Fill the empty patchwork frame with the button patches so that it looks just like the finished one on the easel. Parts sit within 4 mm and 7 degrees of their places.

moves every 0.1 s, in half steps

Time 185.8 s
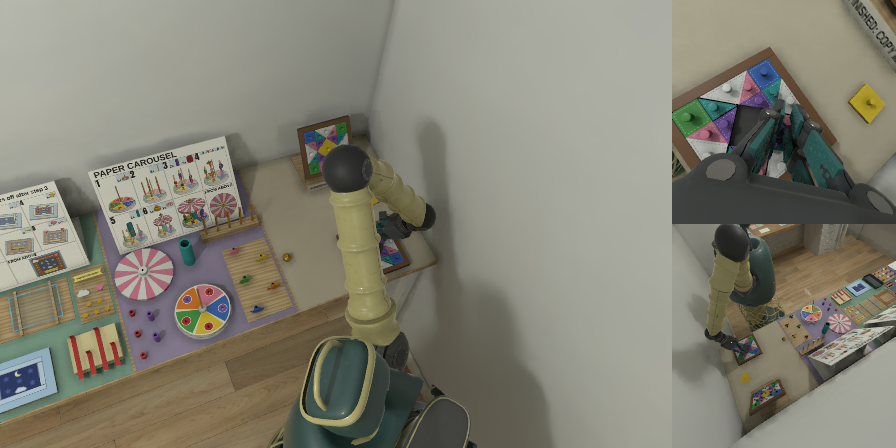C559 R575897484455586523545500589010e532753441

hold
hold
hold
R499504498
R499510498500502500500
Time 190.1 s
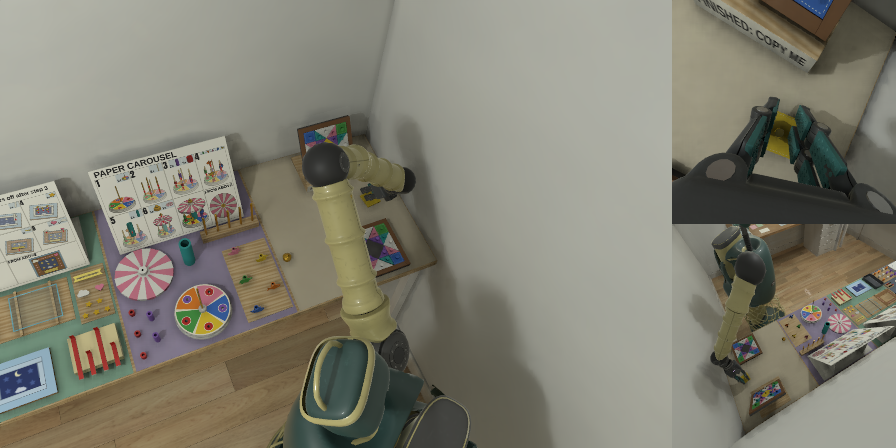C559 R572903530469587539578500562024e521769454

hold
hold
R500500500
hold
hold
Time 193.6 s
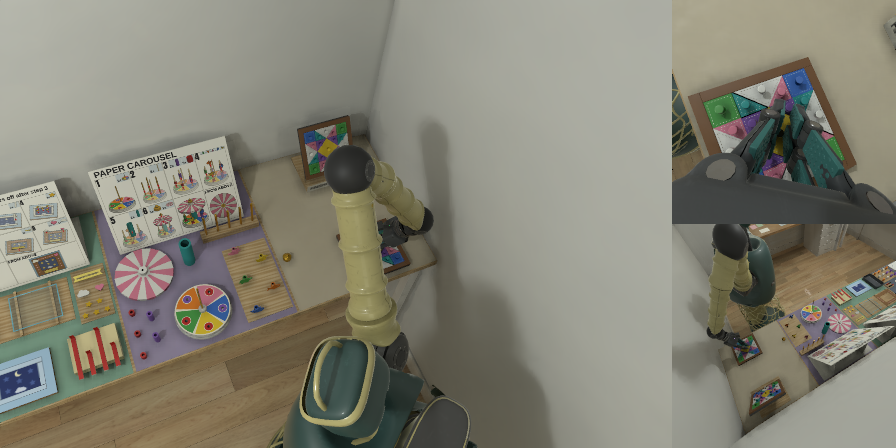C559 R571899475452587512525500597010e534752439

R499504498
R498508496
R499508498
R500508500
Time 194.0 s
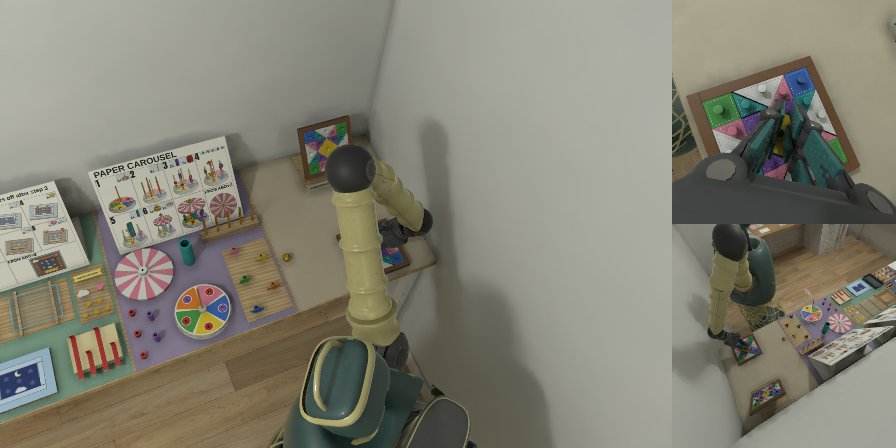C559 R571900475452587512525500597010e534752440

R500506500500500500514
R499502498500500500509
R499500498
R500498500
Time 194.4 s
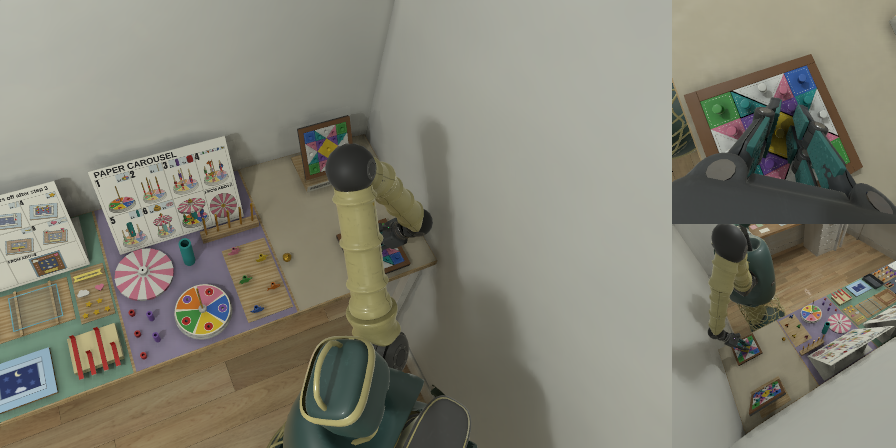C559 R571901475451587512525500597019e535753441

hold
hold
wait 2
R500484500
R500466500500500500520
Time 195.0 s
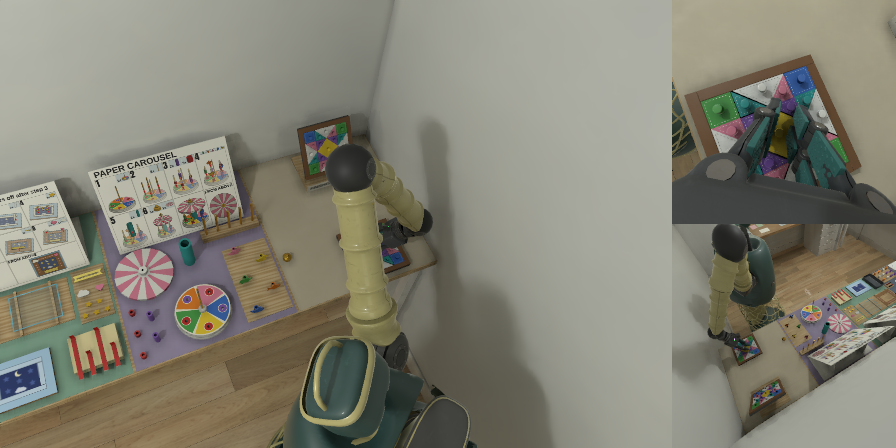C559 R571900475451587512525500597019e534752440

R499446498
R499430498502500499540
R499414498500500500540
R498408501500500500540
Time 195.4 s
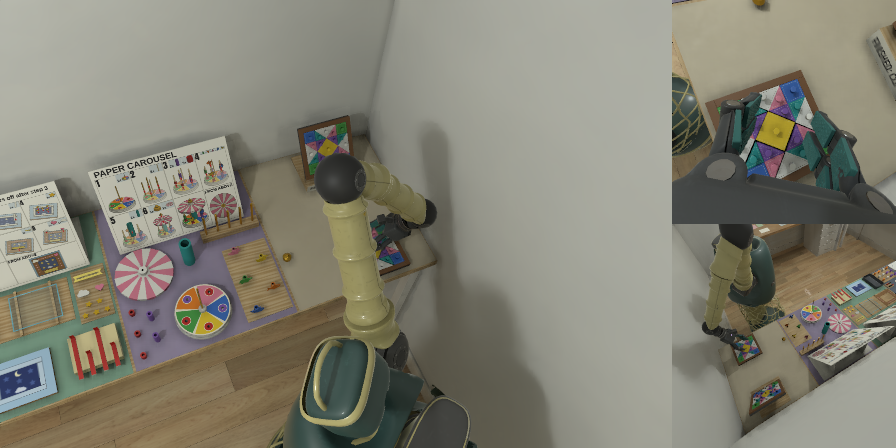C559 R571885475452587513525500597077e527747428

R498412501500500500535e474476431
R500422500
R502436499
R499452498
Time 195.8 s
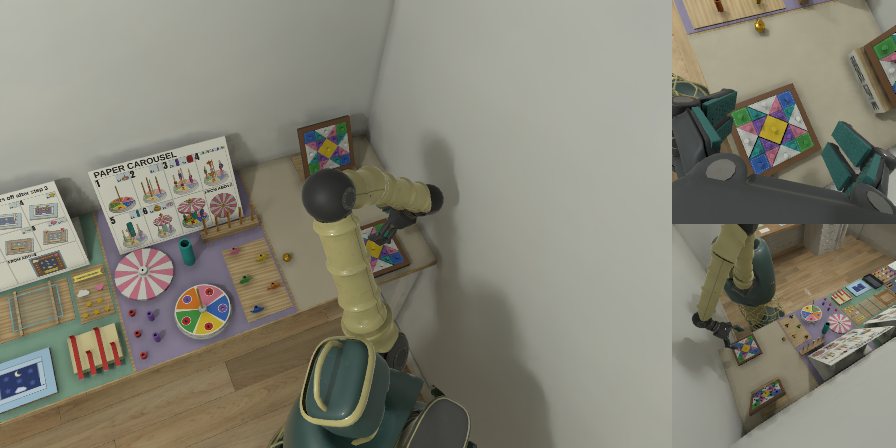C559 R571868475452587513525499597112e521743414

R499476498
R500492500
hold
hold
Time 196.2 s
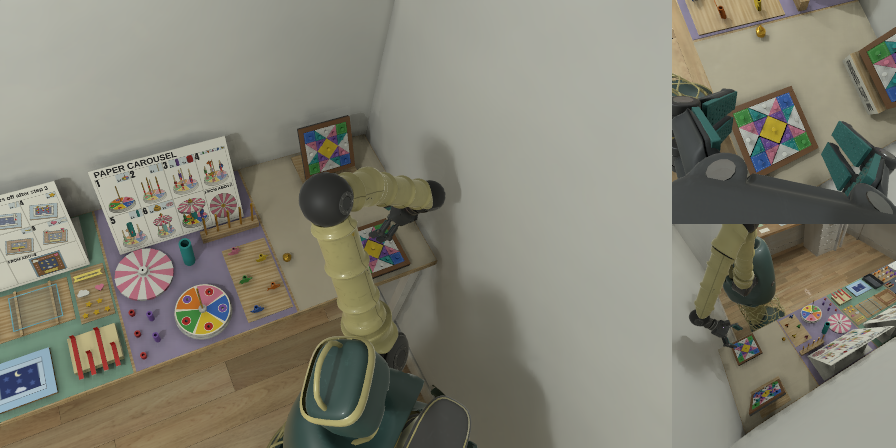C559 R571864475452587513525500597112e520742412

hold
hold
hold
hold
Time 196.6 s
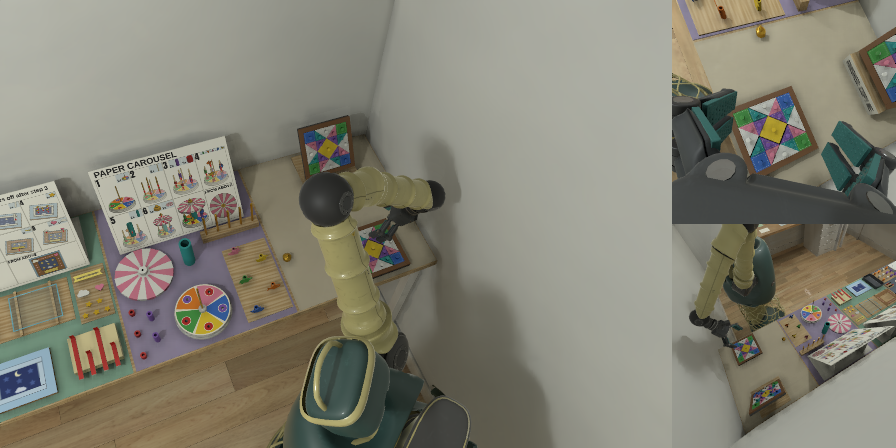C559 R571865475452587513525500597112e520742412

hold
hold
hold
hold
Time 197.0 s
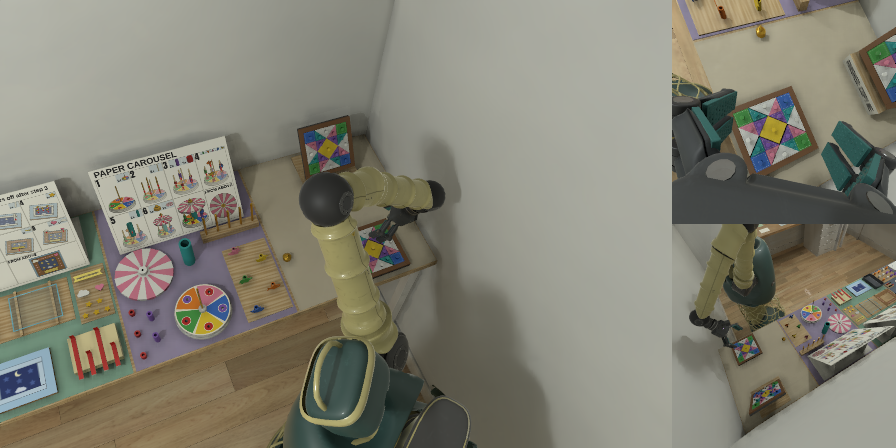C559 R571865475452587513525500597112e520742412

done
